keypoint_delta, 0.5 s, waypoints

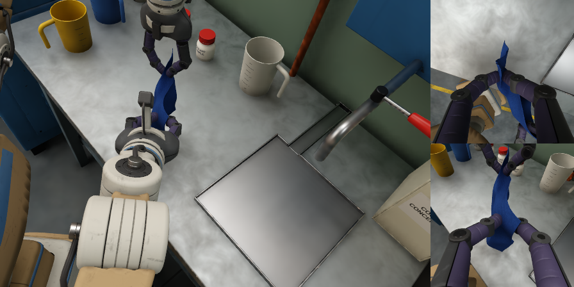R -47 483 353, 4 53 84, 100 0 -5, 0, tips 0 -7 146, 0 7 148. L -41 482 474, 0 100 0, 92 0 -39, 0, tips 0 7 146, 0 -9 147. Camera 1490, 10 84 53, 99 -12 0

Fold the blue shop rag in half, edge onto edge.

R508502500516500500516495499t500533478i500453462 L500503501530495498531500498t500468479i500544466
